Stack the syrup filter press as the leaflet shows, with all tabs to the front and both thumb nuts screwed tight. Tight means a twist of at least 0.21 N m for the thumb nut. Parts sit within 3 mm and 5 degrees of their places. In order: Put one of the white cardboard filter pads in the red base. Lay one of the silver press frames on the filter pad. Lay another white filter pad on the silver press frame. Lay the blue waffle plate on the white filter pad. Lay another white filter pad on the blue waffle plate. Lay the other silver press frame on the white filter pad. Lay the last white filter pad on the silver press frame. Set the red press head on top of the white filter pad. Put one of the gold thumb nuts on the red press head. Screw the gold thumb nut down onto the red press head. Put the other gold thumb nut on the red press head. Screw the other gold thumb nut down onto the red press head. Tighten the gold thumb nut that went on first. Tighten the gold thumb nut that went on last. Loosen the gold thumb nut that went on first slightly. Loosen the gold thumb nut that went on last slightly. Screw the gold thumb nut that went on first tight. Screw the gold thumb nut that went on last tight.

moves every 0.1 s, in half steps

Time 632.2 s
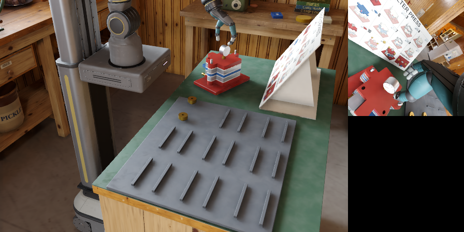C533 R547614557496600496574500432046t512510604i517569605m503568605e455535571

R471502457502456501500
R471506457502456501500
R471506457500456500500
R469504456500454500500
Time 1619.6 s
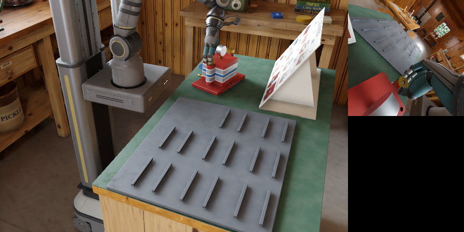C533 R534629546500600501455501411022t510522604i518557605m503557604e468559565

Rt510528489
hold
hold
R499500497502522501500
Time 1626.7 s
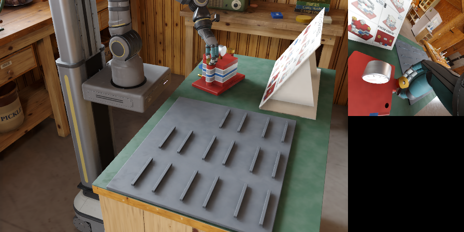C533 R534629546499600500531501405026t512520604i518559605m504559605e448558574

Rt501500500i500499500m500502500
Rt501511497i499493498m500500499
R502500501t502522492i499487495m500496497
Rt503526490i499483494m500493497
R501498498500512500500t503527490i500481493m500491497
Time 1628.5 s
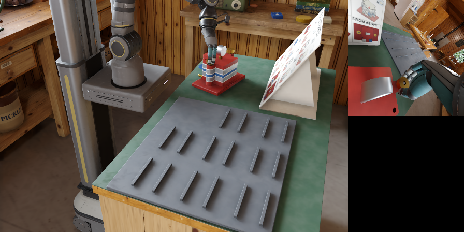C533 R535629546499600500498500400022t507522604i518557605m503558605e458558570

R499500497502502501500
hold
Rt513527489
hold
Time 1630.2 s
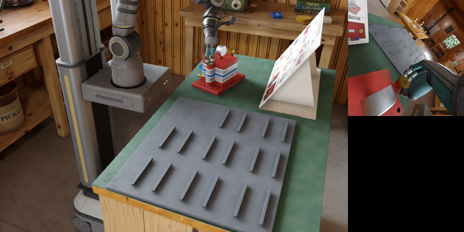C533 R534629546499600501476500403021t507523603i519556605m503557605e463558567

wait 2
Rt511514496i498490497m500496498
Rt500499500i499500500m500499500
Ri500501500m500501500
Rt501498500i500502500m500501500
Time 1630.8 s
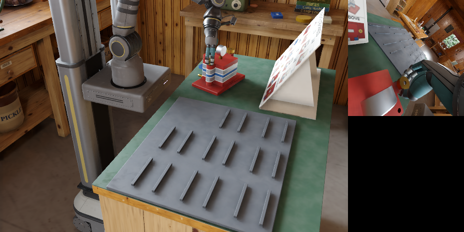C533 R535629546499600501475501403025t505521603i519558605m503559605e464559567

Rt502498500i500502500m500502500
Rt502498500i500502500m500503500
Rt504490501i500509500m500509500
Rt504491501i499510500m501509500
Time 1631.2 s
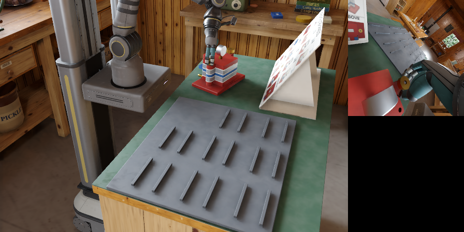C533 R535629546499600501474501403036t508516604i519564605m503564605e464559567

Rt504493501i499507500m501505500
Ri499502500
Rt502499500
Ri499499500
Rt501500500
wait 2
R500488500
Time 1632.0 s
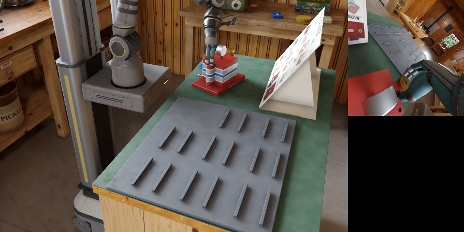C533 R535629546499600501474501403044t512511604i518567605m504568605e464559567

R500474500
R500456500
R501442498
R497428497
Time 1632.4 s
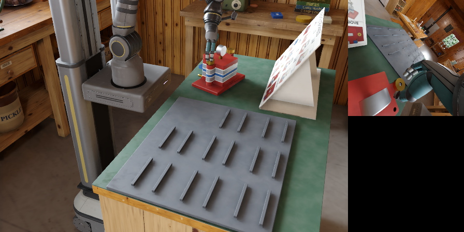C533 R535623546499600501474501403044t512511604i518567605m504568605e462558568

R495422496
R495442498
R499468497
R501492498500500500500
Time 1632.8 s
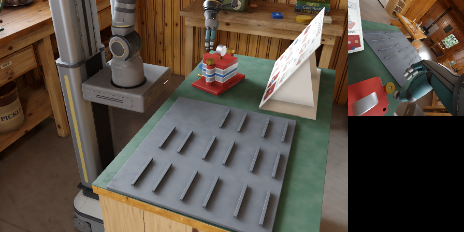C533 R534613546499600501474501403044t512511604i518567605m504568605e460558569

hold
hold
R479476502t500497500i500503500m500503500
R458452506t500492500i500509500m500509500
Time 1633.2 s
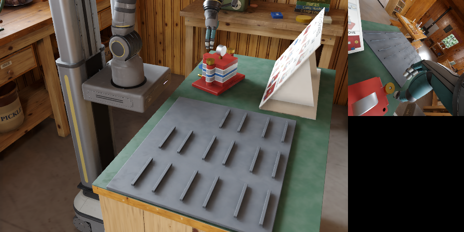C533 R533612546499600501474501403044t512511604i518568605m504568605e459558569

R437434509t500486500i500514500m500514500
R428432510t501483500i500517500m500517500
R431436509t501485499i500513499m500515500
R438440508i500508499m500509500
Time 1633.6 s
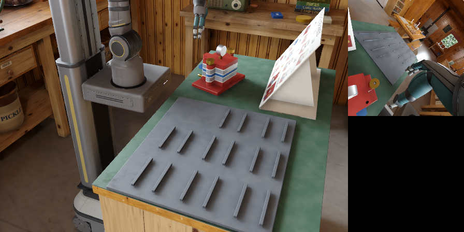C533 R522601548500600501474501403080t513493604i518587605m504586605e447558576

R447448507
R454456506
R464468506
R475478502
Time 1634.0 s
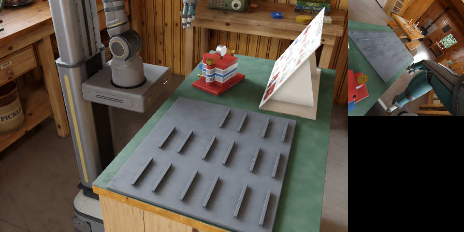C533 R514593549500600501474501403080t513490603i518589604m504589605e439560579

R487488501
hold
hold
R501500498
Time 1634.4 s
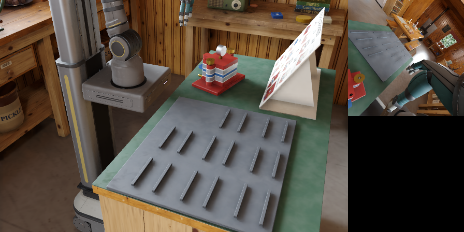C533 R512591550499600501474501403080t513490603i518589604m504589605e438560580

hold
hold
hold
hold
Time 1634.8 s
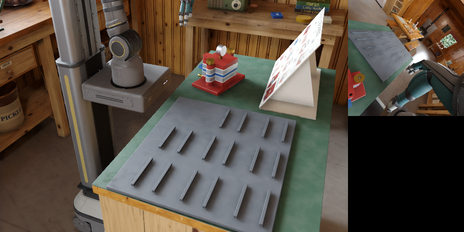C533 R512591550499600501474501403080t513490603i518589604m504589605e438560580

hold
hold
hold
hold
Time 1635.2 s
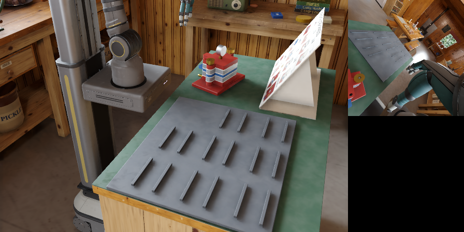C533 R512591550499600501474501403080t513490603i518589604m504589605e438560580

done
